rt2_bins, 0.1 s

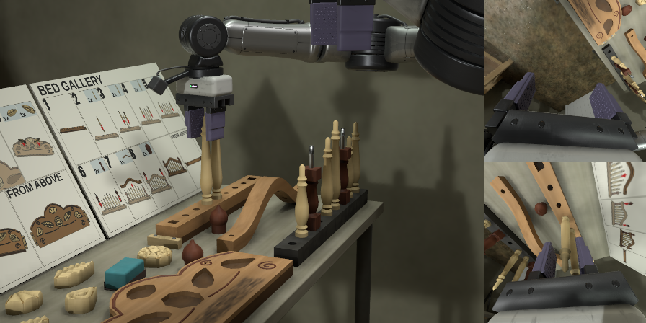R 539 -545 169, -1 0 -100, 64 -77 -1, 36. L 442 -77 364, 0 0 -100, 0 -100 0, 94. Base. Camera 729 793 419, -18 -96 -22, -98 19 -1

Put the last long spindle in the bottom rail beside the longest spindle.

0 128 128 131 128 128 128 158 128 128 128 128 128 128 0 128 128 128
